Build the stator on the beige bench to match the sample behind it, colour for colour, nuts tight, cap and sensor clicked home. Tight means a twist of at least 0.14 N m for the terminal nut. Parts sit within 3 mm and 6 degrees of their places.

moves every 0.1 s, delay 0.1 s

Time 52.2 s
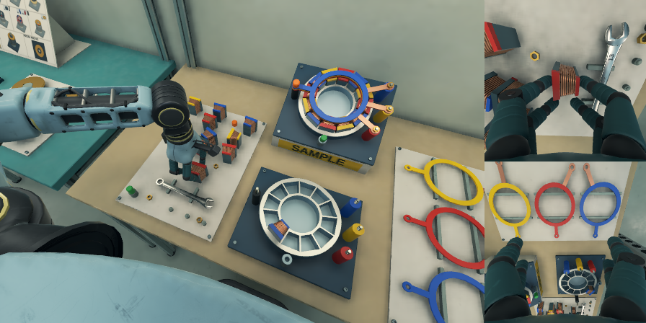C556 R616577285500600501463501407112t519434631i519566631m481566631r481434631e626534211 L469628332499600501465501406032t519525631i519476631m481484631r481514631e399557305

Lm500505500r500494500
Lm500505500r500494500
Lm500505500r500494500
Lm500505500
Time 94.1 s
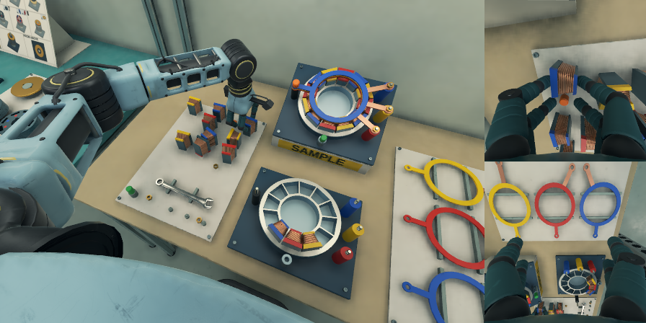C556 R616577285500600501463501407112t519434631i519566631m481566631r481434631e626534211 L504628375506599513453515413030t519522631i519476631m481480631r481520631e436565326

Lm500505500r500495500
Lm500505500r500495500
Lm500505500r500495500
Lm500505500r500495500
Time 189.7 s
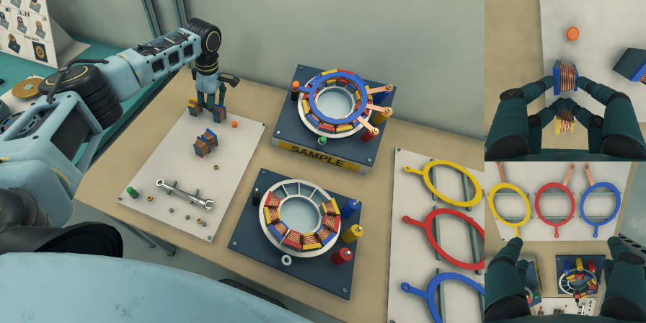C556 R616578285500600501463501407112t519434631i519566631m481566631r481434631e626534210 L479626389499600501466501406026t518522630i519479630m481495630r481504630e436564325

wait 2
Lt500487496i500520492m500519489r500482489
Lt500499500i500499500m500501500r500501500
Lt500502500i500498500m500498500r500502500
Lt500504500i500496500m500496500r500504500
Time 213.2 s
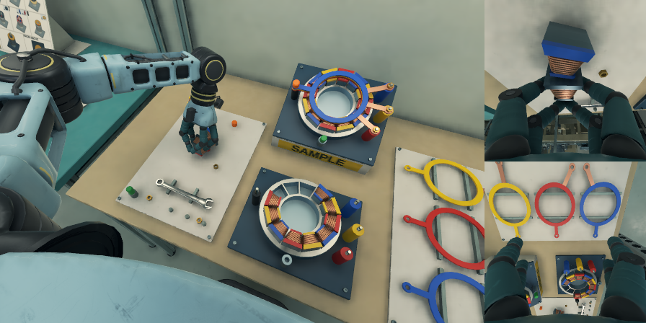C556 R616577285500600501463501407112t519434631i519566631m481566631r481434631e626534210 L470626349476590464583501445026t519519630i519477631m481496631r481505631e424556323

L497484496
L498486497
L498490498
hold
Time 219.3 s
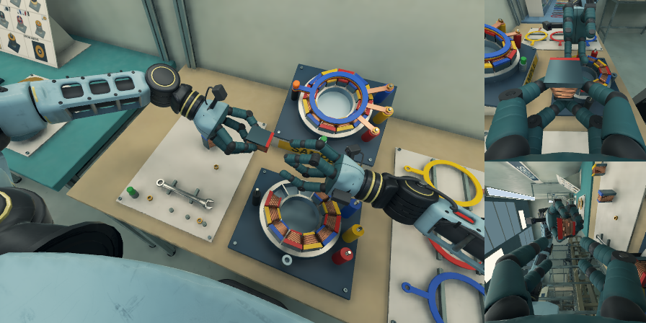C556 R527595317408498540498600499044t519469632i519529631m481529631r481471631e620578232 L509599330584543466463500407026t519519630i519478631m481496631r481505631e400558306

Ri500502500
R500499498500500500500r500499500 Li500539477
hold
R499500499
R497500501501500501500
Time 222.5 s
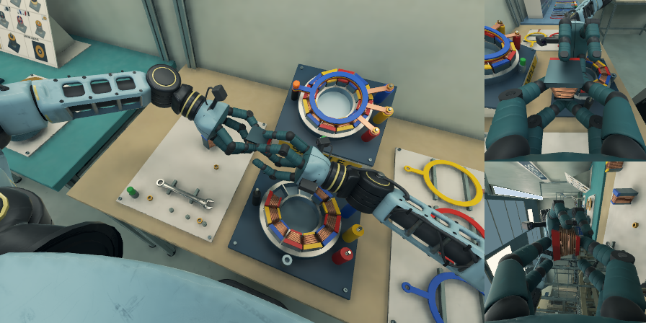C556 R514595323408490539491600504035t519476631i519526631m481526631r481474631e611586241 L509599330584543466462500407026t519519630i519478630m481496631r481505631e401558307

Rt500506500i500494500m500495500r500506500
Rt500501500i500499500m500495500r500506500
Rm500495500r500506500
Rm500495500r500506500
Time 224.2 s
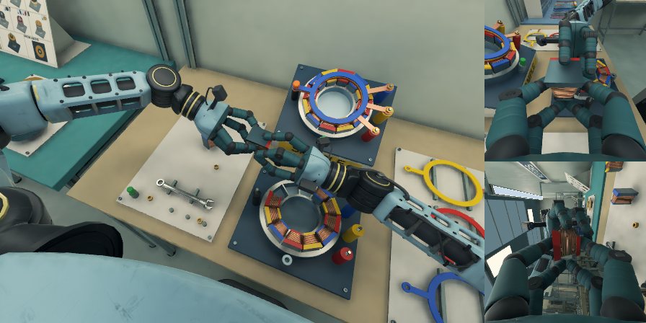C556 R514595323408490539491600504026t519481630i519523631m481506630r481497630e611586241 L509599330584543466462500407026t519519630i519478630m481496631r481505631e401558307

Rt500525488r500534473
Lt500478491
hold
Lt500483494i500531485m500528482r500472482
Lt500494498i500511496m500510495r500490495
Lt500501500i500499500m500499500r500501500
Lt500503500i500497500m500497500r500503500
Lt500504500i500495500m500495500r500505500
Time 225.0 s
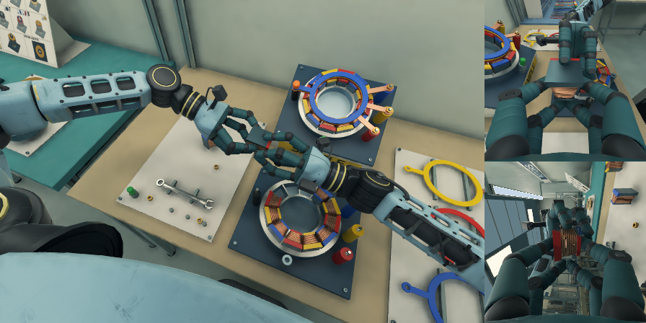C556 R514595323408490539491600504026t519481630i519523631m481506630r481497630e611586241 L509599330584543466462500407029t518521631i519476631m481494631r481507631e401558307

Lt500513500i500487500m500477500r500521500
Lt500513500i500487500r500521500
Lt500506501i500494501
Lt500498500i500502500
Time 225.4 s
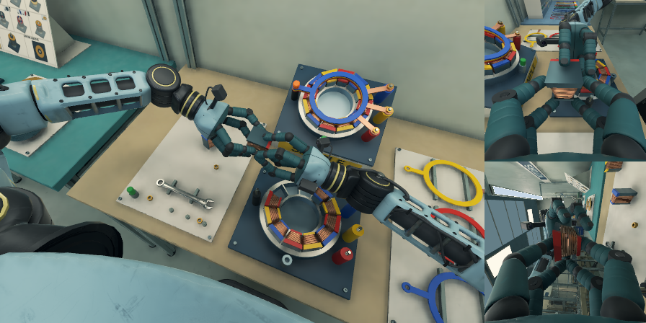C556 R514595323408491539491600504026t519481630i519523631m481506630r481497630e611586241 L509599330584543466462500407053t518534631i519465631m481476632r481524631e400558307

Li500506500
hold
hold
hold
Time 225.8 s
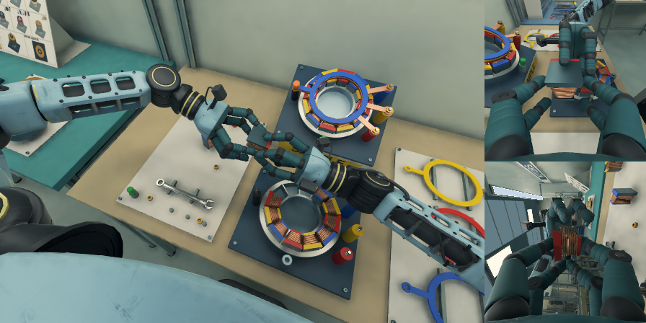C556 R514595323408491539491600504026t519481630i519523631m481506630r481497630e611586241 L509599330584543466462500407045t518530631i519469631m481471631r481529631e400558307

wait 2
L498499499
L494498500
L491497502
R500499498 L488496504
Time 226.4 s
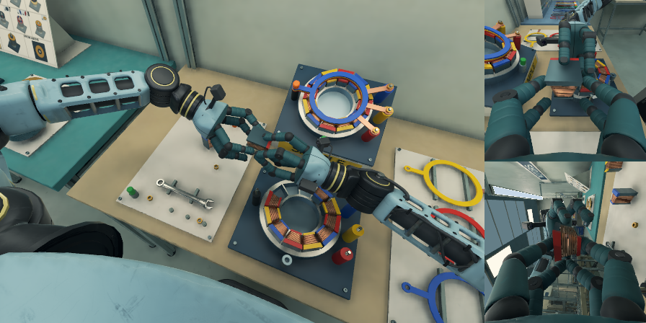C556 R514595323408491539491600504026t519481630i519523631m481506630r481497630e611586241 L508599331584543466462500407044t518530631i519470631m481471631r481529631e400558306

L486496504
L485496505
L483495505
L482493506
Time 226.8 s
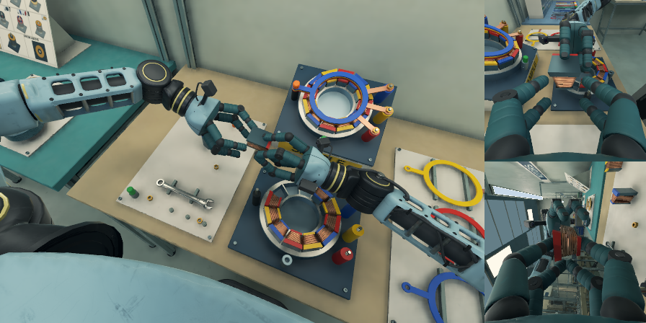C556 R514595323408491539491600504026t519481630i519523631m481506630r481497630e611586241 L503598332584543466462500407044t518530631i519470631m481471631r481529631e398557304

L479489508
L477487510
L479487509
L482489507
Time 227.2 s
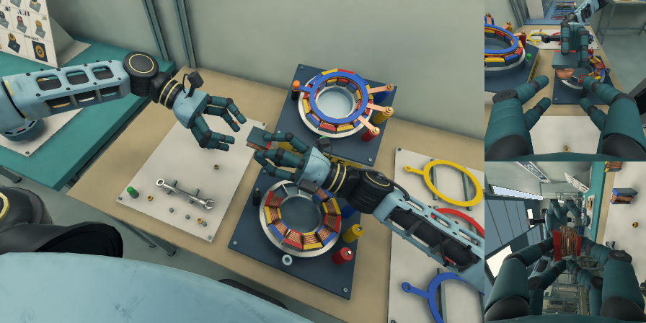C556 R514595323408491539491600504026t519481630i519523631m481506630r481497630e611586241 L496594336584543466463501407044t518530631i519470631m481471631r481529631e396555302

L489492504
hold
hold
Rt500524489i500460477
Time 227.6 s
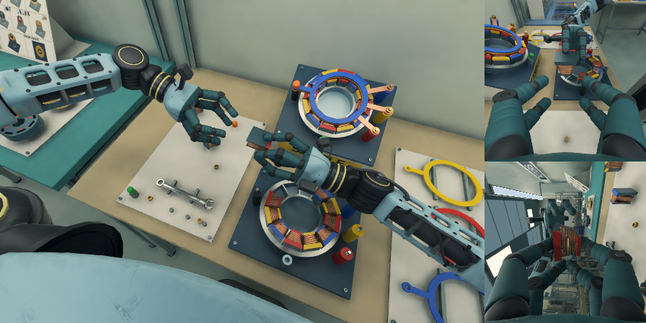C556 R514595323408491539491600504026t519481630i519523631m481506630r481497630e611586241 L493593337584543466463500407044t518530631i519470631m481471631r481529631e395554301

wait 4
L501499498
L502499498
hold
hold
hold
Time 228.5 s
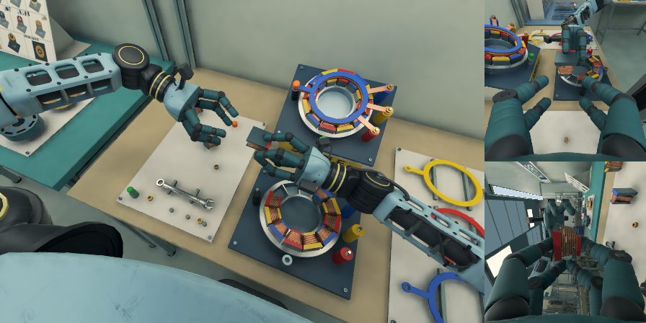C556 R514595323408491539491600504026t519481630i519523631m481506630r481497630e611586241 L494592337584543466462500407044t518530631i519470631m481471631r481529631e395554301

hold
R503498498499501497500 L498500501501500502500
R505498498497502493500 L496501505501500504500
R509497497495504488500 L493502510502500507500
R512497496494505485500 L492502514503500508500
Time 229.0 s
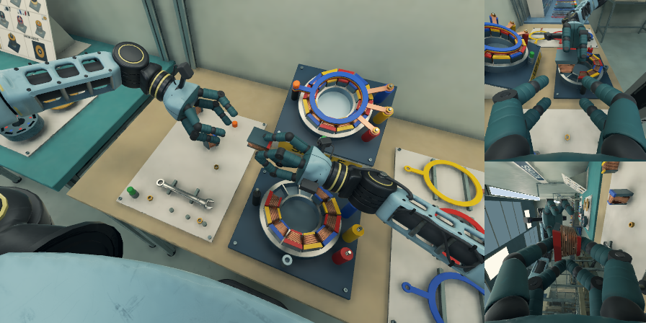C556 R515595323409495540495600502026t519481630i519523631m481506630r481497630e612585241 L493593338583545466462500407044t518530631i519470631m481471631r481529631e395554301

R514496496492506483500 L490503517504500510500
R514496496492506482500 L490504518505500510500
R514496496491506482500 L489504518505500511500
R514496496491506482500 L489504518505500511500
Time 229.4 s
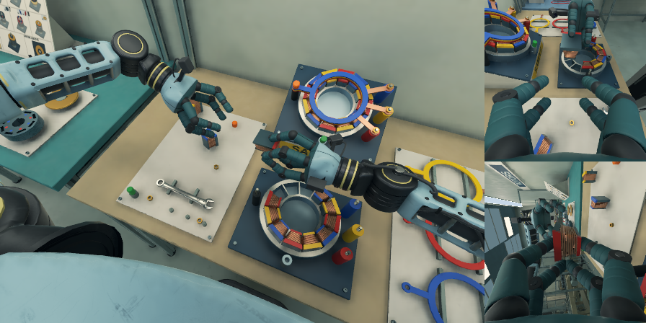C556 R519595322413518546516598492026t519481630i519523631m481506630r481497630e620566243 L489595344577555468462500407044t518530631i519470631m481471631r481529631e397554303

R515496496490506482500 L489504517505500511500
R515496497490506482500 L489504518505499511500
R515496497489506482500 L489504518505499511500
R515496497489506482500 L489505518505500511500
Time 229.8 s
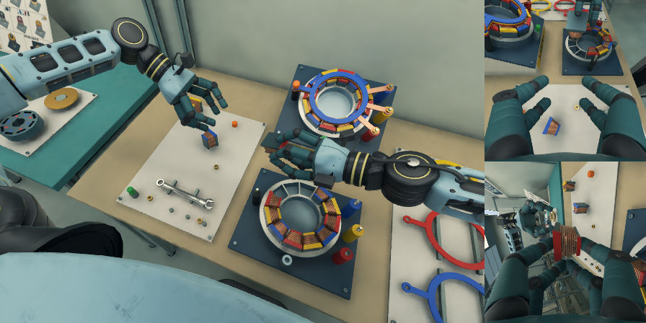C556 R523595321420536548530593481026t519481630i519523631m481506630r481497630e621549247 L486596350571564471462500407044t518530631i519470631m481471631r481529631e399554305

R515496498489506481500 L489504518505500511500
R515497498489506481500 L489504518505500511500
R515497497488506482500 L489503518505500511500
R515497497488506482500 L489503518505499511500
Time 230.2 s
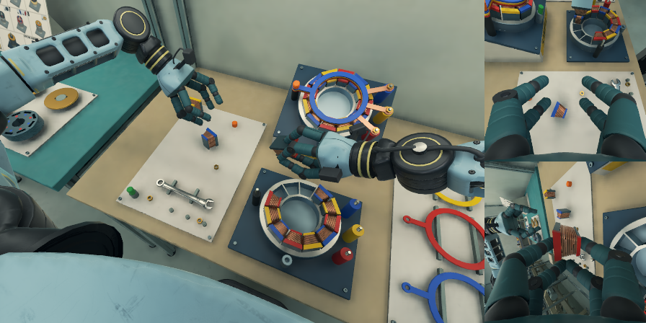C556 R528595321433558547547582466026t519481630i519523631m481506630r481497630e611519251 L481598357562574475462500408044t518530631i519470631m481471631r481529631e402554308

R515496497488506482500 L490503518505500511500
R515496498487506482500 L490503518505500511500e511495511
R514496498487506483500e445454499 L490503519505500511500
R513496498487507484500e451465499 L490503519505500511500
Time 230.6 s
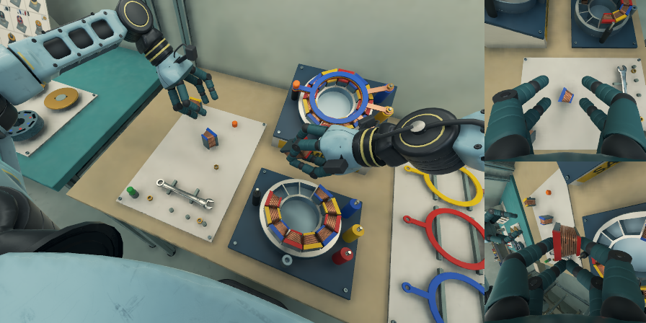C556 R533594320448575541558567453026t519481630i519523631m481506630r481497630e595501250 L478600363553582478462500408044t518530631i519470631m481471631r481529631e405552311

R512497498487507484500e457473501 L490503518505500510500
R511497497487508485500t500523490e461480502 L490504517505500511500
R508499497489511487500e464485503 L491504517505499511500
R505502497491515490500e466489503 L491504518505499511500
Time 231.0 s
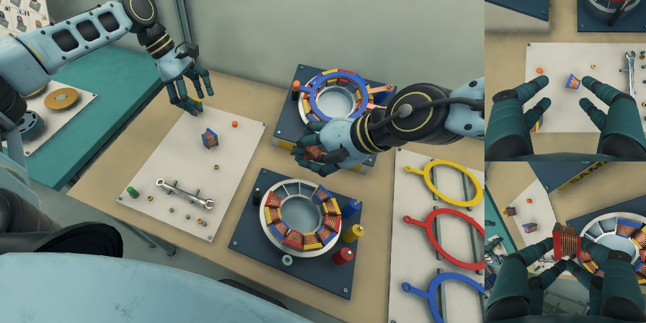C556 R537594319464587534562550439026t519481630i519523631m481506630r481497630e583494250 L474602369544588482462500408044t518530631i519470631m481471631r481529631e408551314

R503504498492518492500e467492504 L491504518505499511500
R502505499493519494500e468494505 L491504518505500511500
R501505499493520495500e469496506 L491504518505500511500
R501505499494520496500e470497506 L490504519505500511500
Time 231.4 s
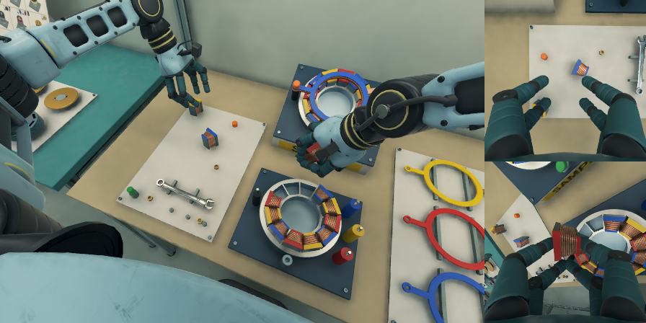C556 R538596319476592532554540426026t519481630i519523631m481506630r481497630e576492251 L471603375535593486462500407044t518530631i519470631m481471631r481529631e411551316

R501505499494520496500e472499507 L490504518505500511500
R501506499493520496500e475501507 L489504518505500511500
R501506498493519496500e478503508 L490503517505500511500
R502505498493519497500 L491503518505500510500
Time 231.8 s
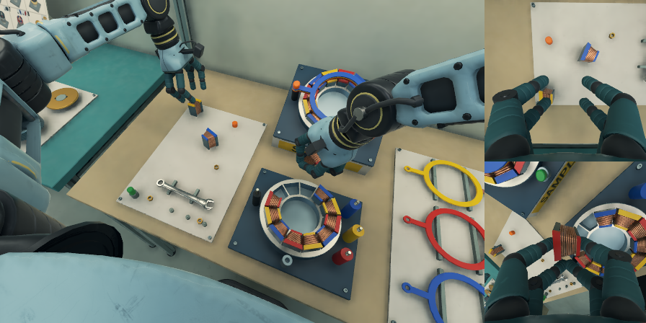C556 R539599319488595528536531412026t519481630i519523631m481506630r481497630e565491253 L467605382522597491462500408044t518530631i519470631m481471631r481529631e417550320

R502505498493520498500 L491504517505500510500
R502505498492520498500e486506510 L492505516504500509500
R501505499492520498500e489508511 L493507513503500508500
R501506498492520499500i500459476e493509512 L494508510503500506500
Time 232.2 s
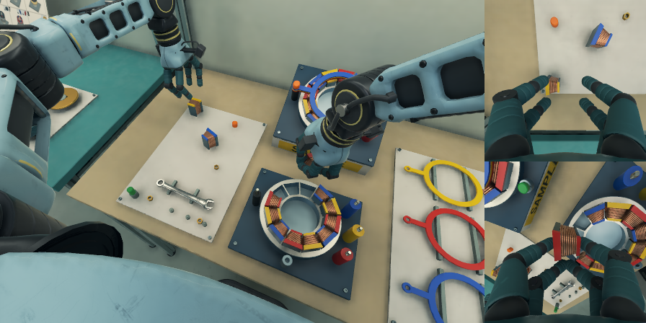C556 R539600319494597523519524405026t519481630i519523631m481506630r481497630e561492255 L465607387514599495462500408044t518530631i519470631m481471631r481529631e420549322

R501506498492520499500e496510512 L495508508503500505500
R502506499492520500500e499511513 L495508507502500504500
R502505499492519500500e502511514 L495508507502500504500
R503506499492519501500e504512514 L495508508502500503500
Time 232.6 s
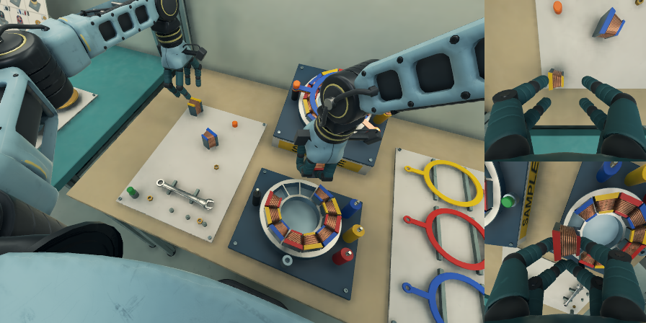C556 R540603319499599513495513401026t519481630i519523631m481506630r481497630e559495259 L462610391508600497462500408044t518530631i519470631m481471631r481529631e424550323

R503506500493519501500e506512514 L496508508502500503500
R503506500493520502500e508513514 L495508507502500504500
R502506499492520502500e510514514 L495508507502500504500
R503506499493519502500e511514514 L496508506502500504500
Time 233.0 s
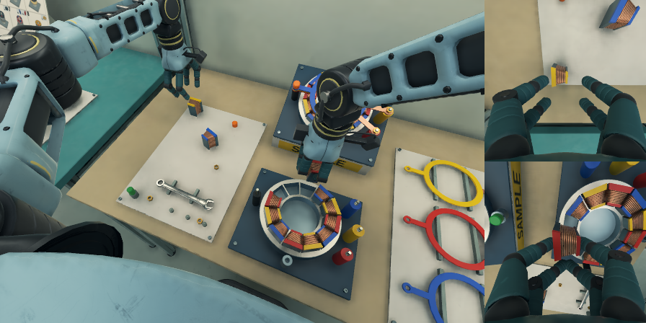C556 R540605319500600505474505404026t519481630i519523631m481506630r481497630e562499263 L461613393505600498462500408044t518530631i519470631m481471631r481529631e427551324

R502510499495514502500e509514513 L496507507502500504500
R501514498497509501500e507514513 L497507506502500503500
R501514498 L498506505502500503500
R500512498 L498505504
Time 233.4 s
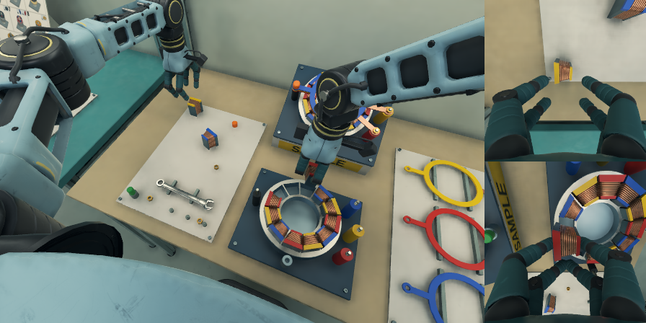C556 R541609319498600500463500407026t519481630i519523631m481506630r481497630e564502265 L459615396501600500462500408044t518530631i519470631m481471631r481529631e429551325

R500507498
hold
hold
hold
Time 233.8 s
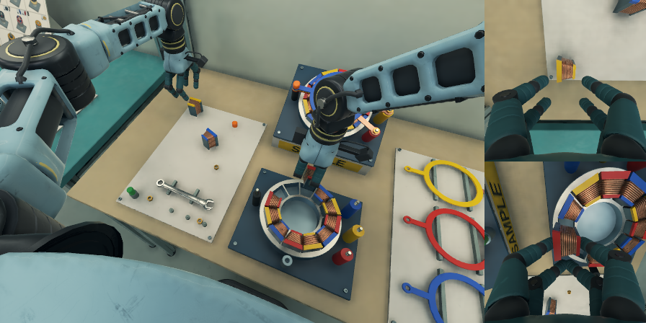C556 R541611319498600500462500408026t519481630i519523631m481506630r481497630e564504267 L459616397500600501462501408044t518530631i519470631m481471631r481529631e431552325

hold
R501500498
R500502497501500500500e505504503
R500506497502499500500e507506504
R500509497e507507505
R501512497e505509507
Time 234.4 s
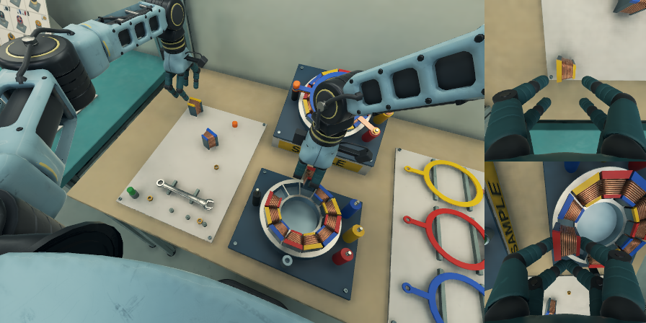C556 R540613318498600501462501407026t519481630i519523631m481506630r481497630e566505268 L459616397500600501462501408044t518530631i519470631m481471631r481529631e431552325

R500514498501500500500e504511508 L500499498
R500514498e505512508
R501511499e505511507
Re504508505
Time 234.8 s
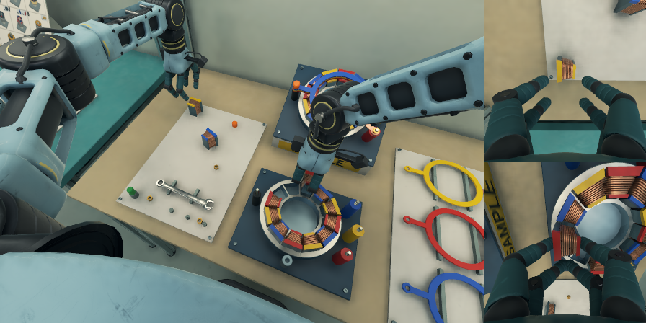C556 R540617318498600502462501407026t519481630i519523631m481506630r481497630e567508270 L459616397500600501462501408044t518530631i519470631m481471631r481529631e430552325

hold
hold
R500499498
hold
hold
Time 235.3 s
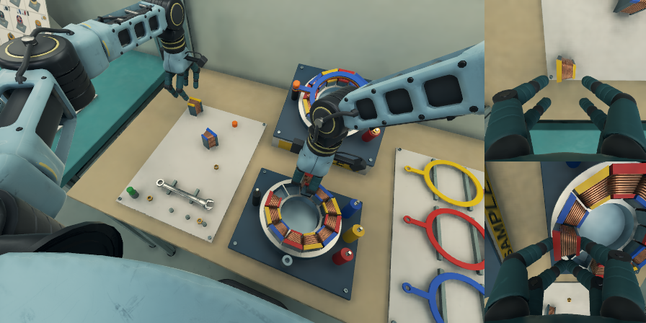C556 R540619318498600502462501407026t519481630i519523631m481506630r481497630e568508270 L459616397500600501462501408044t518530631i519470631m481471631r481529631e430552325

R500499498
R500500498e504504503
R500501498e506506504
R501502498e507507504
R501503498e506508504
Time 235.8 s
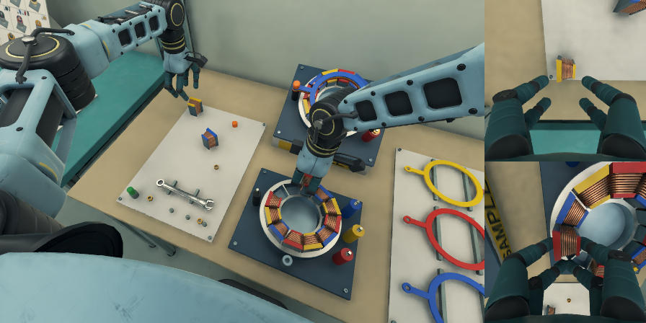C556 R540619318498600502462501407026t519481630i519523631m481506630r481497630e568509271 L459616397500600501462501408044t518530631i519470631m481471631r481529631e431552325

R501503498e506508504
Re505506503
hold
hold
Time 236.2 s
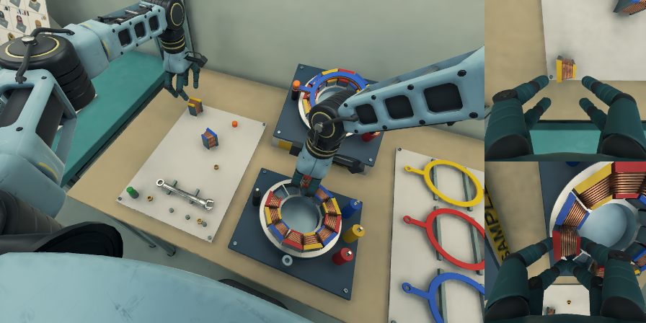C556 R540621318498600502462501407026t519481630i519523631m481506630r481497630e570510271 L459616397500600501462501408044t518530631i519470631m481471631r481529631e430552325

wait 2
R501501498
R501503498500500499500e504506504
R501506498e505509505
R500507498t500523491i500459475e506511506
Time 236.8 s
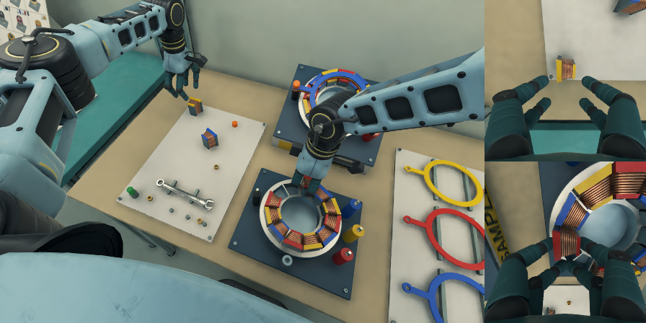C556 R541621318499600502463502407026t519481630i519523631m481506630r481497630e571512272 L459616397500600501462501408044t518530631i519470631m481471631r481529631e431552325

R500508498e505511505
R500508499e505511505
R501507499e506511505
R501505499e506509504
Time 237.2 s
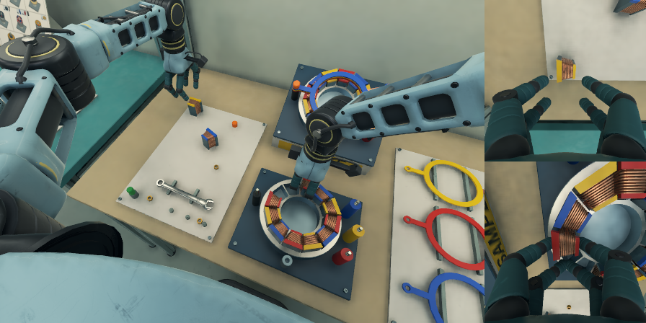C556 R540624318499600502462501407026t519480631i519522630m481506630r481497630e572514273 L459616397500600501462501408044t518530631i519470631m481471631r481529631e430552325

Rt500525489i500461476e505507503
hold
hold
hold
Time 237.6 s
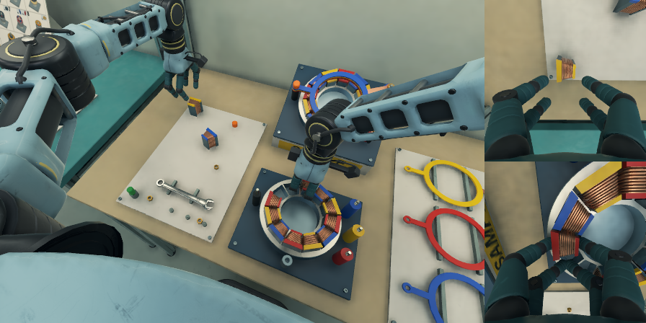C556 R541625318499600502462502407026t519480631i519522630m481506630r481497630e574516274 L459616397500600501462501408044t518530631i519470631m481471631r481529631e430552325

hold
R501500499t500513496i500478491m500481490r500519489
Rt500499500i500499500m500501500r500501500
Rt500498500i500502500m500502500r500498500
Rt500496500i500504500m500504500r500496500
Rt500490500i500510500m500515500r500484500
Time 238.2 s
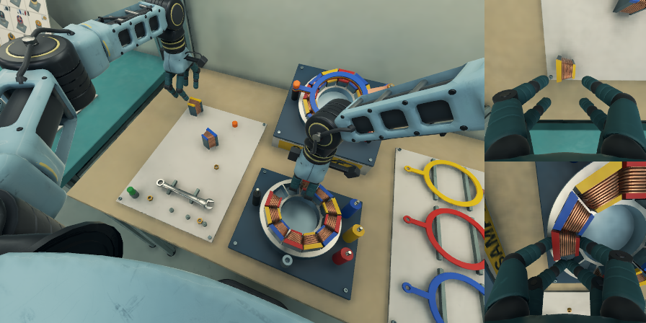C556 R541625318499600502462502407031t519478631i519525631m481509631r481495631e574516274 L459616397500600501462501408044t518530631i519470631m481471631r481529631e431552326

Rt500489500i500513500m500519500r500477500
Rt500495500i500509500m500517500
R500500498t500501500i500501500
Ri500495500
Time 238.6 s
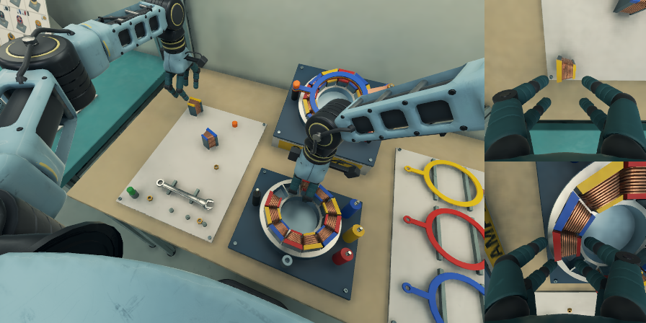C556 R541626318499600502462502407051t519468631i519535631m481524631r481477631e574516274 L459616397500600501462501408044t518530631i519470631m481471631r481529631e431552325

Ri500494500
hold
hold
R500493499e506501499 L501504498
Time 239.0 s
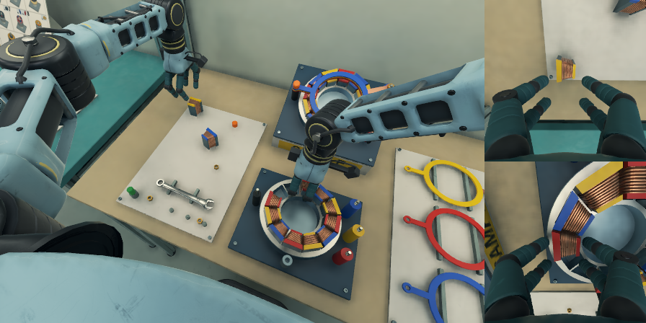C556 R541626318499600502462502407043t519471631i519530631m481529631r481471631e574516274 L459616397500600501462501408044t518530631i519470631m481471631r481529631e431552325

R500486499e512499497 L501509497
R500476498e518497493 L501515497
R502469498e520495490 L500518497500501500500
R505465496e520491487 L500519498
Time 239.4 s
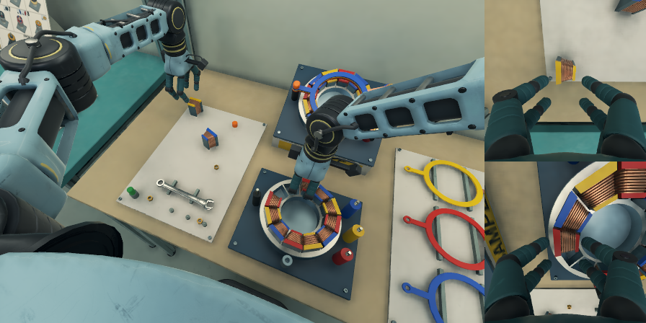C556 R541623318499600502462502407043t519471631i519530631m481529631r481471631e577515273 L459619397500600501462501408044t518530631i519470631m481471631r481529631e431553325

R509464494 L500518497
R516466490 L500517497
R524469486t500501500m500499500r500501500e531490478 L501516497
R534477481t500505499i500494499m500494499r500507499e542499475 L501513498
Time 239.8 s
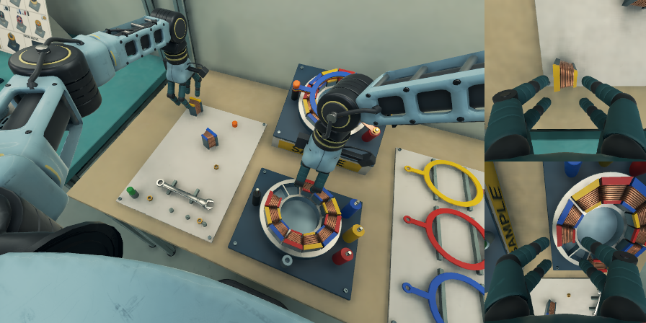C556 R544610316499600503462502407043t519471631i519530631m481529631r481471631e585510266 L459626397500600500461500408044t518530631i519470631m481471631r481529631e432556325

R544486476t500502500i500497500m500498500r500502500e554510472 L501509499
R551494473t500507498i500490498m500490498r500510498e560520468 L501505499
R553498471t500501500i500499500m500500501r500500501e561529464
R554500470i500500501e558534460
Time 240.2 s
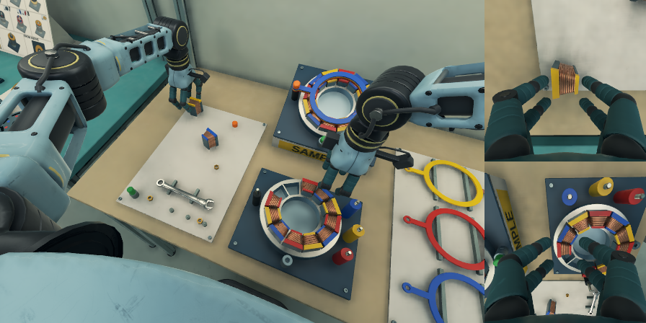C556 R554606311499600503462502407035t519475631i519526630m481525630r481475631e598512259 L459629397500600500461500408044t518530631i519470631m481471631r481529631e433557326

R553500470499500499500i500502501m500501501r500499501e552535456
R554500470t500500501i500500501m500501500r500499500e546536453 L500499498
R554500470t500499500i500500501m500499500r500501500e539533451
R555500471t500505499i500492498m500492498r500509498e533534449
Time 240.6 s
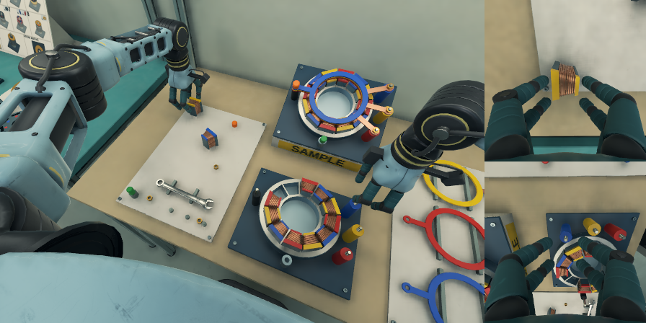C556 R573605301499600503463502407033t519475631i519525631m481524631r481476631e618524241 L459629397500600501461500408044t518530631i519470631m481471631r481529631e433557326

R556501471t500503500i500497500m500498500r500502500e526530449
R556502471t500508498i500488497m500489497r500512497e520531449
R556502471t500501501i500500501m500500501r500499501e515530449
R555502471t500504499i500493498m500493498r500507498
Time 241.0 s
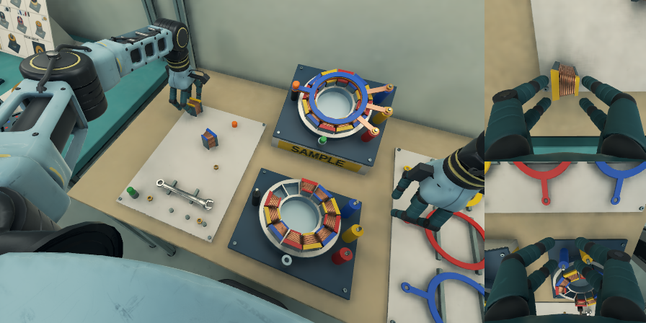C556 R587606294499600503463502407024t519479631i519520630m481520630r481481631e625532228 L459629397500600500461500408044t518530631i519470631m481471631r481529631e433558326

R555501471t500498501i500502501m500502501r500498501
R555501471499500498500t500500501i500502501m500502501r500497501
R554501471t500499501i500502501m500503501r500498501
R552502472t500503499i500496499m500496499r500505499
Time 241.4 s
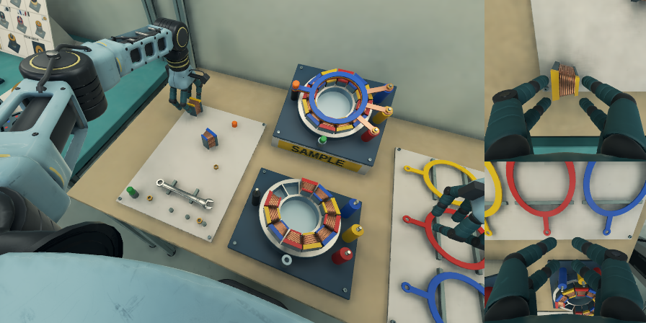C556 R605606286499600502462502407021t519481631i519517630m481517630r481483630e627540212 L459629397500600501461501408044t518530631i519470631m481471631r481529631e433558326

R547505474t500501499i500500501m500500501r500499500
R537513479t500501500i500501500
R526521483t500499501m500502501r500497501
R518527487499500499500
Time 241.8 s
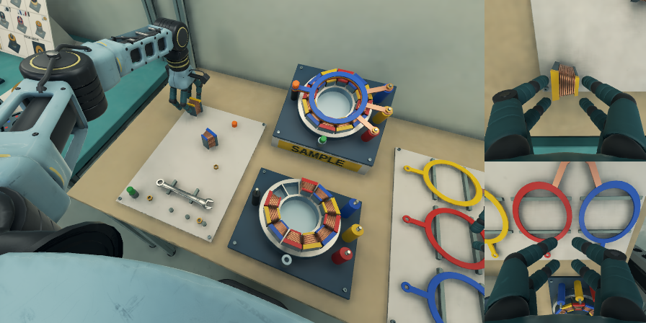C556 R621608278500600502463502407020t519482631i519518631m481518631r481482631e626547200 L459629397500600501461501408044t518530631i519470631m481471631r481529631e433558326

R514529490
R511526492
R508520494
R505512496
